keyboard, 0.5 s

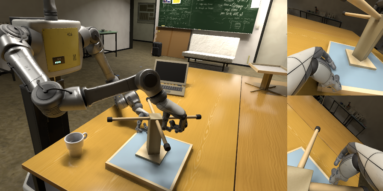R 133 411 620, 0 100 0, 98 0 -20, 2, tips 18 39 121, 18 66 124, 6 47 80, -11 43 72. L 31 585 859, -13 66 -74, -98 0 17, 9, tips 17 -33 122, 18 -69 124, 7 -47 80, -11 -43 71. Base. Camera 612, 2 39 92, 100 -5 0

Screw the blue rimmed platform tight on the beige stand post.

R> a3 r15 i1 z7 thumb 0 -5 1 L> d3 r14 w3 e4 l1 z2
